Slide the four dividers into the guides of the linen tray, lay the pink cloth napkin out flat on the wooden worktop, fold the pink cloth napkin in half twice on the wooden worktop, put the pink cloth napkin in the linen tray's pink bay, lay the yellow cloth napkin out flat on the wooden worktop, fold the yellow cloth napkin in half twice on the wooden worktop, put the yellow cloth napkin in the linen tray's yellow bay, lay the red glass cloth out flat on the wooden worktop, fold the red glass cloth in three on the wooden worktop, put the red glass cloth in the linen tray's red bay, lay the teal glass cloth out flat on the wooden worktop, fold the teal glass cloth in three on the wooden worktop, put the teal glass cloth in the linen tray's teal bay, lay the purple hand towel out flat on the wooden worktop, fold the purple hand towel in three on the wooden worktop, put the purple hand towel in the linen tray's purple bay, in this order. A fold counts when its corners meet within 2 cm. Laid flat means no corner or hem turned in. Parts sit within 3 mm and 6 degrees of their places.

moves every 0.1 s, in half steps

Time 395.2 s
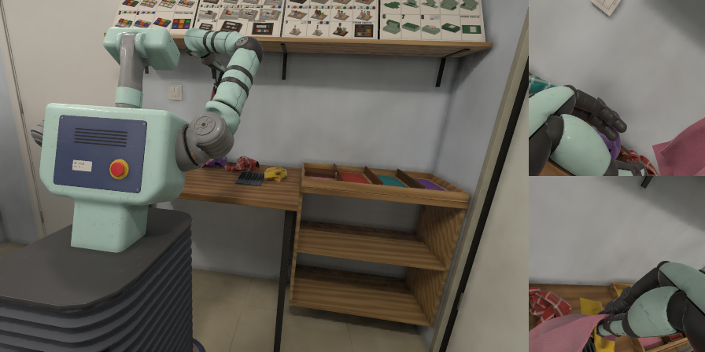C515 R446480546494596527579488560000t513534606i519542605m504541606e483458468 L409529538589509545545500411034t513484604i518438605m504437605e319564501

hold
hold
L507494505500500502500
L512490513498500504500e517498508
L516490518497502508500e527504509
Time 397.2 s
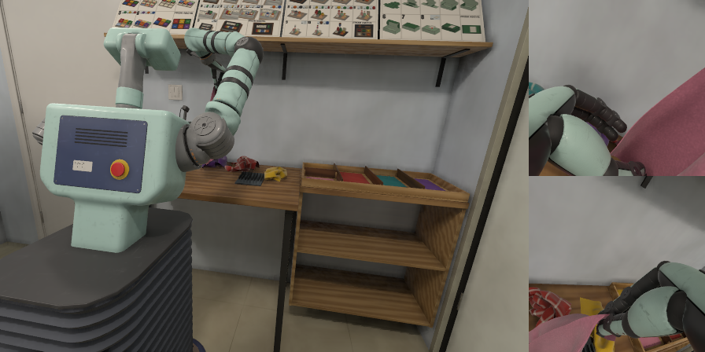C515 R446480546494596527579488560000t513534606i519542605m504541606e482458468 L431528556588529539540500409034t513484604i518438605m504437605e346563508

L510500501
hold
hold
hold
hold
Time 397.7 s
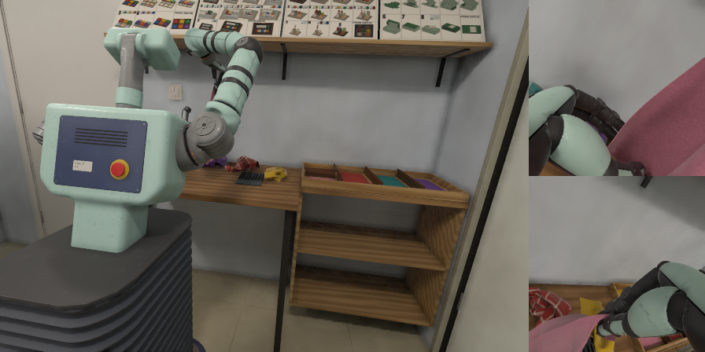C515 R446480546493596527579488560000t513534606i519542605m504541606e483458468 L432529556588529539540500409034t513484604i518438605m504437605e347563508

hold
L498496498
L496496498
hold
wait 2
L502498498t500499500i500502500m500502500
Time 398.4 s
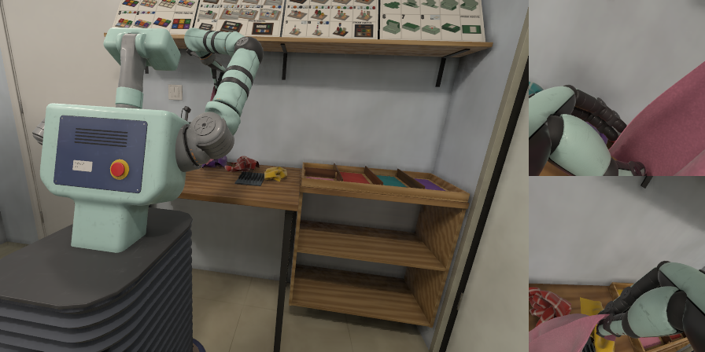C515 R446480546493596527579488560000t513534606i519542605m504541606e483458468 L432529557588529539540500409034t513484604i518438605m504437605e347563508

L502498500t500497500m500501500
L502496500t501490498i500506499m500503499
L502496500t500496500i500505500m500505500
L504498500t500497500i500505500e496494502
Lt499499501m500504500
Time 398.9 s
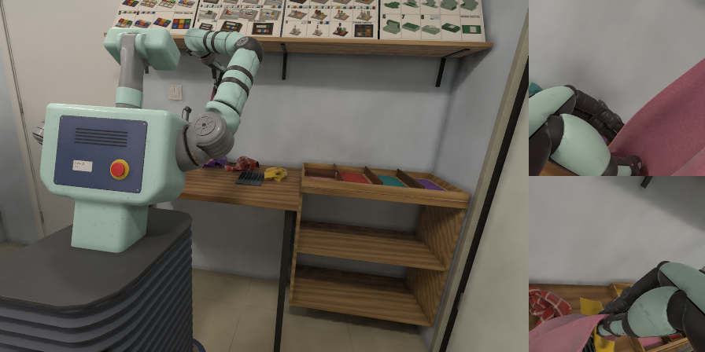C515 R446480546493596527579488560000t513534606i519542605m504541606e483458468 L433529557588529539540500409022t513478604i518444605m504442605e347563508

Lt500499500m500501500
Lt500492498i500506498m500503499
Lt500499500i500501500m499500500
Lt500494498i500504499m500502499
Lt500502501i500498501m500501501
Lt500499501i500503501m500504501
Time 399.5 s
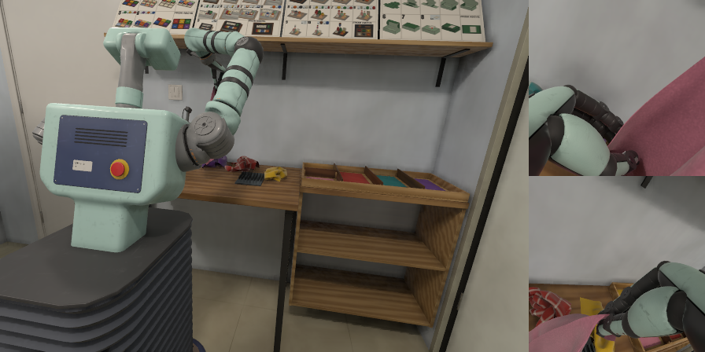C515 R446480546493596527579488560000t513534606i519542605m504541606e483458468 L433529557588529539540500409013t513473603i518449604m504445604e347563508

hold
Lt500497501i500505500m500505500
Lt500496500i500506500m500506500
Lt500495500i500506500m500506500
Lt500495500i500506500m500506500
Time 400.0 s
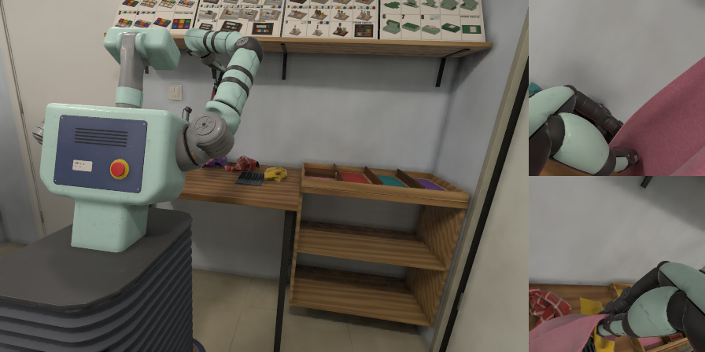C515 R446480546493596527579488560000t513534606i519542605m504541606e483458468 L433529557588529539540500409004t513470605i518454606m504453606e347563508

Lt500495500i500505499m500506499
Lt500495500i500506498m500506499
Lt500494500m500506500
Lt500493499m500501500
Lt501486495i499509496m500503498
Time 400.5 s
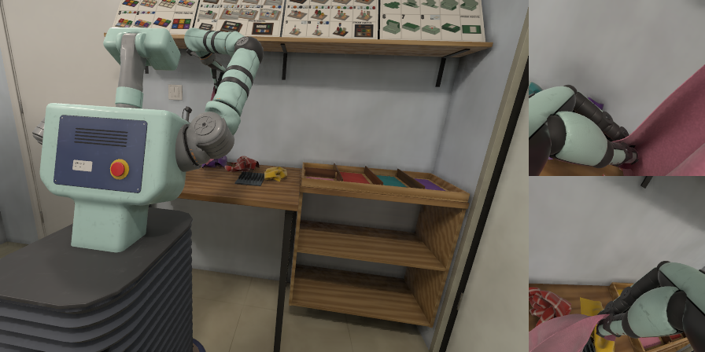C515 R446480546493596527579488560000t513534606i519542605m504541606e483458468 L433529557588529539540500409000t512469606i518459605m503460606e347563508

Lt502478491i498513494m501506496
Lt503474489i497515493m501508496
hold
R499500494498498500500 L496496497500502502500
R501506490498494498500 L489494491499506506500
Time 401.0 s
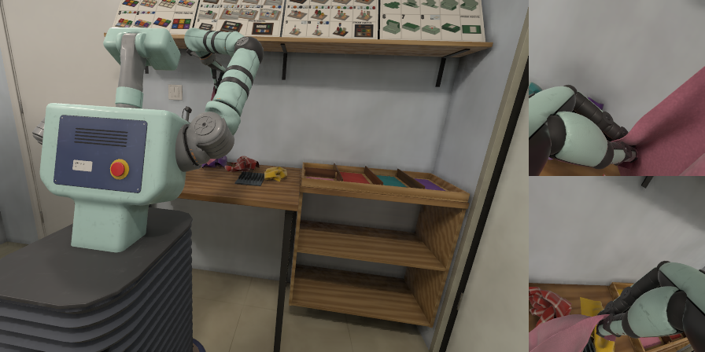C515 R446480546493596527579489560000t513534606i519542605m504541606e483458468 L433529557588529539540500408000t513467606i518461605m506461605e346562508

R502512484498488496500 L482490488497510510500
R504516479497482494500 L476486485496516517500
R501518478497480492500 L474484481496520521500
R501520478495480493500 L473482479494520521500
R501520478495478495500 L471482479495520523500
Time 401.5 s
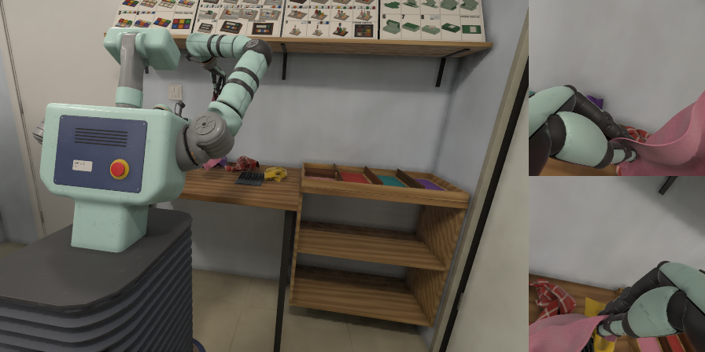C515 R447485541495597524569486571000t513534606i519542605m504541606e490460466 L427527553587542526528502404000t513467606i518461605m506460605e338556511

R504520479495478495500 L472484481495520523500
R504520479495478493500 L473484479495522523500
R503522477495478493500 L473484479494522521500
R501520476495480495500 L473482477497520523500
R501520476495482495500 L473480475499516524500
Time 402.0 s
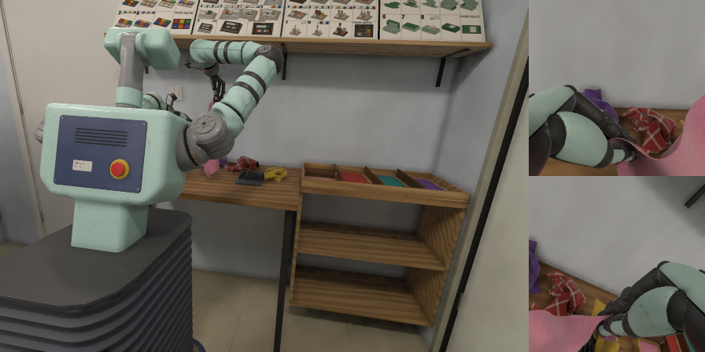C515 R448493535497598518550486585000t512534606i519542605m504541606e499464465 L418524547578562506506501400000t512467605i518460605m506460605e329545513

R499518476495482495500 L473480475501514526500
R497516474496482497500 L473480473503512528500
R495514474496482498500 L473480473505510528500
R495514476496484498500 L475480473507508527500
R495516478498484496500 L476480471507510527500
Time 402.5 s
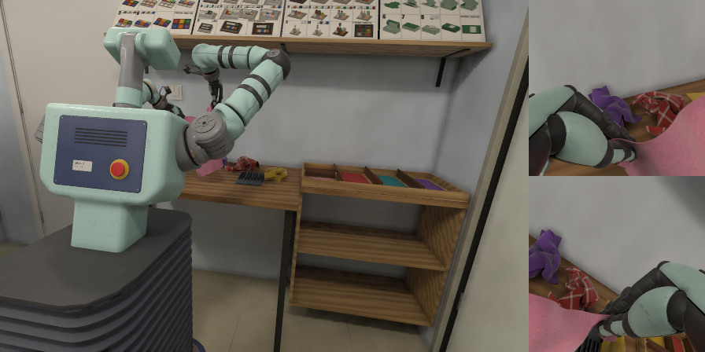C515 R447498529498599515535487593000t512534606i519542605m504541606e504467463 L410520540560580502495506400000t512466605i518460605m506460605e323531515

R495514478498484496500 L478482470505510528500
R495514478496484498500 L476482471505510528500
R495514476496484498500 L474482471505510528500
R495514476498484496500 L474482471505510528500
R497514476498484496500 L476482471507508527500
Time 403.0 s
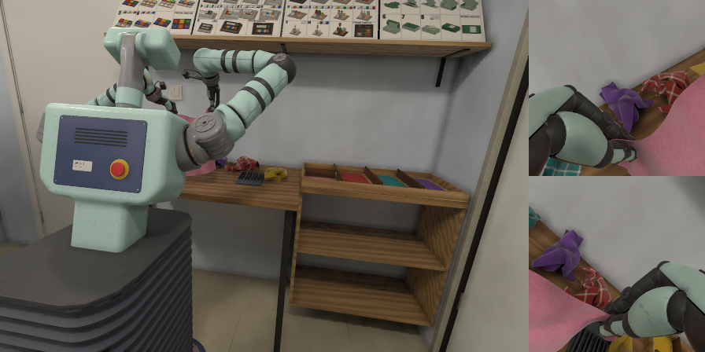C515 R445503523499599512519488597000t512534606i519542605m504541606e509469462 L403516532538592502484509402000t512466605i518460605m506460605e319517513

R497514476496482498500 L477480473507508527500
R497516476496482498500 L477480473506510530500
R497516476498484496500 L477482473506510530500
R497514476498484496500 L477482473505510528500e499464492
R497512478498486498500 L477484475505508526500e501468492
